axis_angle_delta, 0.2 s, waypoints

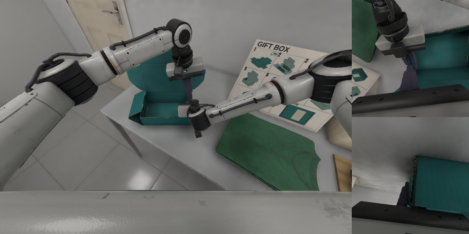R 561 -72 29, 80 2 -60, -2 100 1, 13. L 540 -64 109, 5 -22 -97, 2 97 -22, 0. Base. Head 0 54. Camera 141 0 492, 59 0 -81, 0 -100 0

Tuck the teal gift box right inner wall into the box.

right position: 0.5 -0.3 -0.9; rotation: -0.09 -0.99 -0.10 2.1; gripper: 1.2
left position: -0.1 0.0 -2.4; rotation: -0.15 -0.30 -0.94 0.5
base: 0.0 0.0 0.1
head: -0.1 0.0
